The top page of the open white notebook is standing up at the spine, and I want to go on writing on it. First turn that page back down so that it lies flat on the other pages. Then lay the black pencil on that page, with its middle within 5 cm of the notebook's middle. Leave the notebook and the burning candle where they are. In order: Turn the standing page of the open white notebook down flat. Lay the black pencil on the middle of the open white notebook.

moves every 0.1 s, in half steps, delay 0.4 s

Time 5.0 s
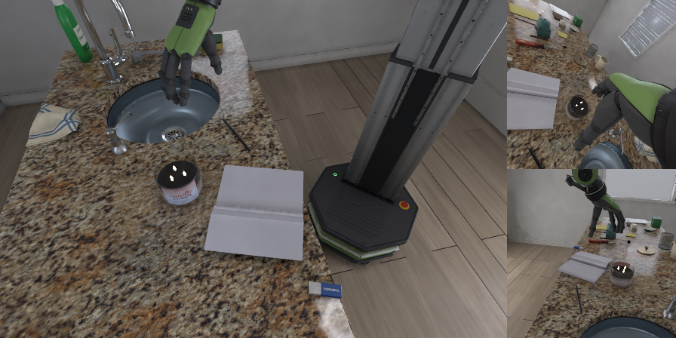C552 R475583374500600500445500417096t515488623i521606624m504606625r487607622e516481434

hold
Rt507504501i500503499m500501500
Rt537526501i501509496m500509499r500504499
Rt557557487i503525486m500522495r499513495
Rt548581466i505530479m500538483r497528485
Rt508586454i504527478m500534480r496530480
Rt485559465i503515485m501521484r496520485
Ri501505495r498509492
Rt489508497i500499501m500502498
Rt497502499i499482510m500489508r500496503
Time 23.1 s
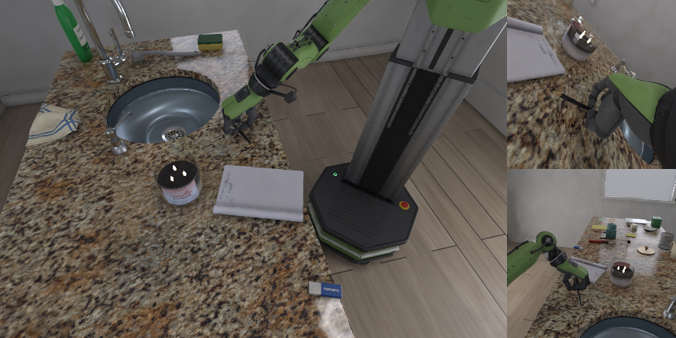C552 R489636397489599511406494466000t518536606i523553608m507544565r490541557e547612465

R503498497498500500500
R510492474494494501500
R521484447490490500500
R529482427486486497500
R536486418484482496500
R536492414487480495500
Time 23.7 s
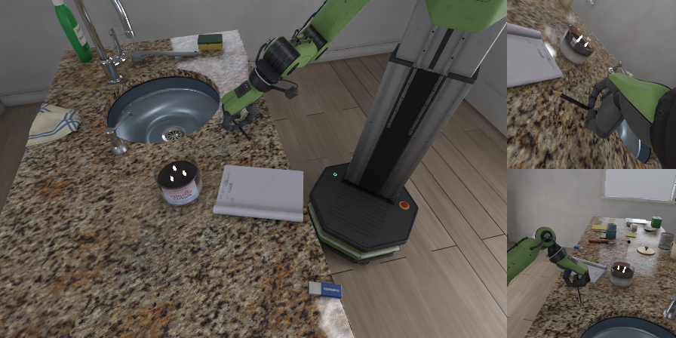C552 R490634395489599509406493465000t518536606i523553608m507545563r490543555e547612463

R537498412489480493500t502508496i498491494
R535504412489480493500
R535510412489480493500
R534516417491482494500
R529522427493484494500
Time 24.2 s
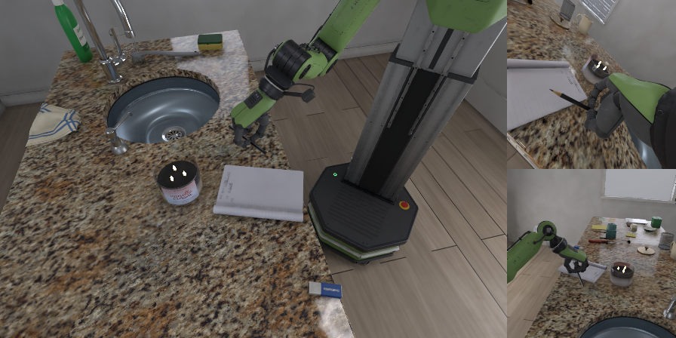C552 R499631374493600496413492452000t518536606i522553608m507545563r490543555e554616447

R523528444497488495500
R515532462499492496500
R506532481
R503528495
R502522500500500500500
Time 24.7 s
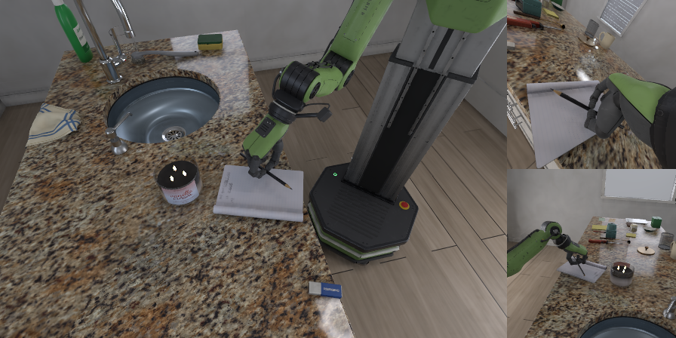C552 R507636354500599490421494440000t518536606i521553608m507545563r490543555e561617433

R500516500
R500510500500500500500
hold
Rt503508496
hold
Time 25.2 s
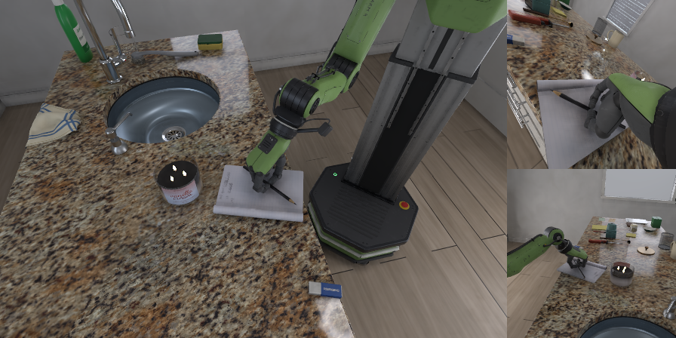C552 R508642352501599490422495438000t518536606i521553608m507545563r490543555e563617432

Rt502506497i499493495
Rt500502499i499498498
Rt500499500i501501500
Rt499498500i502502500
Rt499496501i501503500
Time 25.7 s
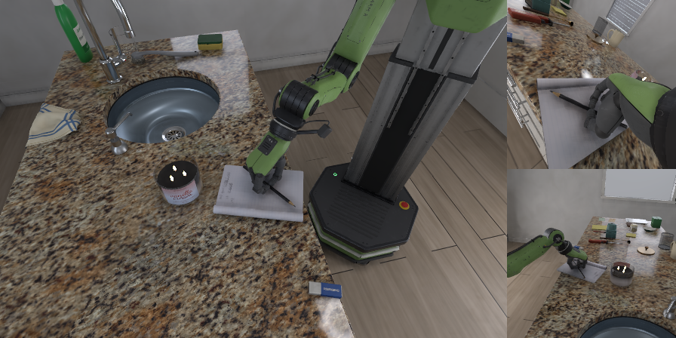C552 R508643352501599490422495438000t519536606i520553608m507545563r490543555e563617432

Rt500495500i501507500m500500501r500500501
Rt499488500i499515500m500499505r500499505
Rt499490500i497515500m500498507
Rt499493501m500499507r500499505
Rt499498500i497504500m500500506r500499505
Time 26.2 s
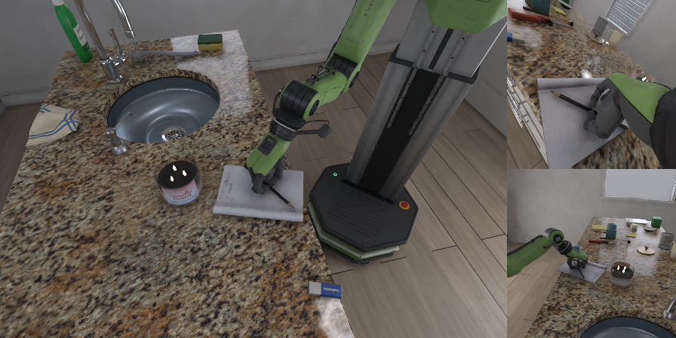C552 R508643352501599490422495438004t518532606i521557608m507545563r490543556e563618432

R500498500r500499505
R500488500
R500474500
R500458500500500502500m500500501
R503446503497500503500
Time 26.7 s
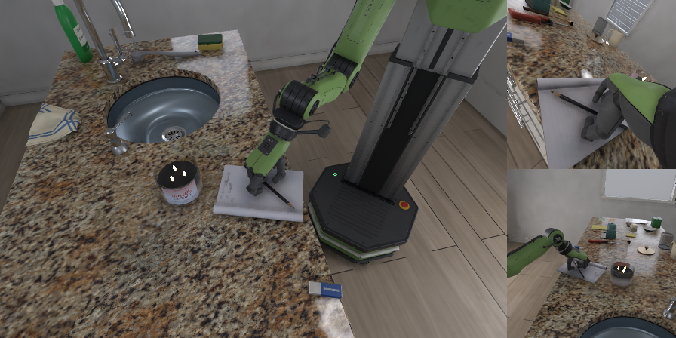C552 R508643352501599490422495438020t517522606i517572608m507543573r490541564e563617432

R510432511492500506500
R516420518489498512500
R520416521487498513500
R522416521487498513500
R518432519489498512500
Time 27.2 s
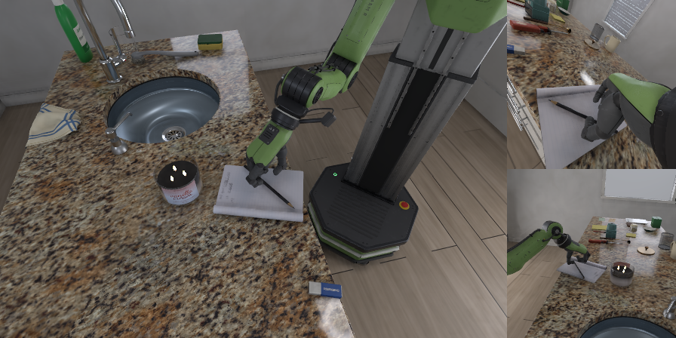C552 R508633352499599488422492438020t517522606i517572608m507543574r490541566e562617431

R513450515491498510500
R506474508
R503490503
hold
hold
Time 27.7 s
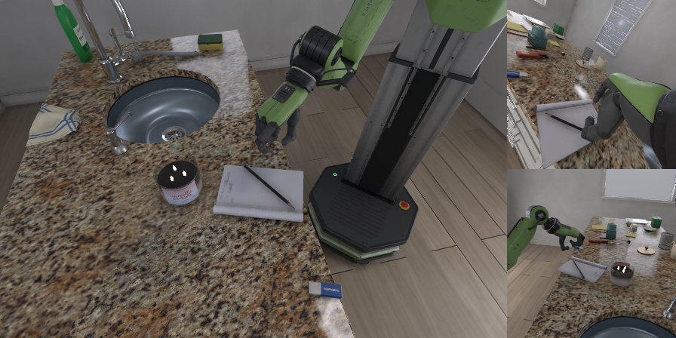C552 R512613357488596477425476439021t517522606i517572608m507543574r490541566e562618435

hold
hold
hold
hold
hold
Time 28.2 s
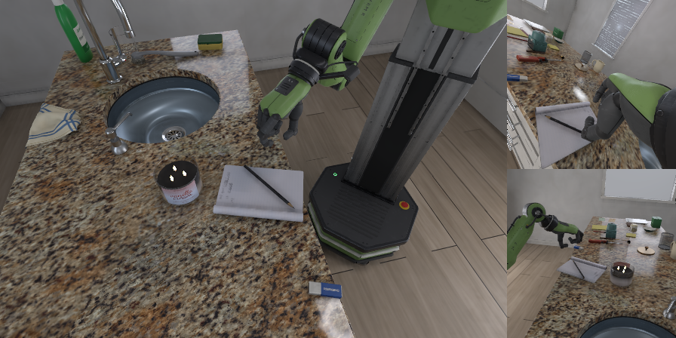C552 R513611358487596475425474439021t517522606i517572608m507543574r490541566e562618436

hold
hold
hold
hold
hold
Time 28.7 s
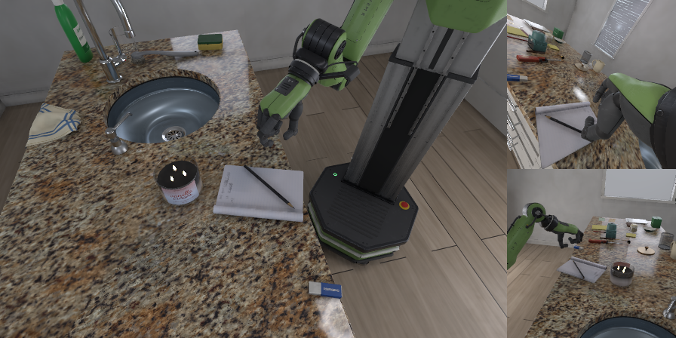C552 R513611358487596475425474439021t517522606i517572608m507543574r490541566e562618436

done
